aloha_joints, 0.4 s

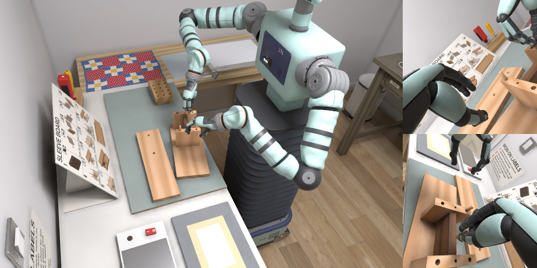R joints 61 56 -71 128 65 -69 67, 378 -73 1030, 0 0 -100, 71 70 0, 0, tips 13 36 104, 20 47 106, 5 44 104. L joints 22 40 -36 131 41 -74 58, 408 81 1042, 26 -25 -93, -83 44 -35, 36, tips 13 -15 105, 18 -64 106, 4 -64 105. Torso joints 372. Base. Camera 721 860 1867, -28 -65 -70, -93 35 5
[0.377, 0.692, -0.631, 2.289, 0.722, -1.284, 1.006, 0.45, 0.013, -0.015, 0.105, 0.018, -0.064, 0.106, 0.004, -0.064, 0.105, 1.066, 0.972, -1.248, 2.234, 1.134, -1.203, 1.165, 0.00, 0.013, 0.036, 0.104, 0.020, 0.047, 0.106, 0.005, 0.044, 0.104, 0.372, 0.000, 0.000, 0.000]

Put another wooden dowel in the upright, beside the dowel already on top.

[0.377, 0.692, -0.631, 2.290, 0.721, -1.284, 1.005, 0.45, 0.013, -0.014, 0.105, 0.018, -0.063, 0.106, 0.003, -0.064, 0.106, 1.110, 0.752, -1.280, 2.150, 1.097, -1.330, 1.307, 0.00, 0.014, 0.042, 0.101, 0.019, 0.043, 0.104, 0.005, 0.043, 0.103, 0.372, 0.000, 0.000, -0.001]
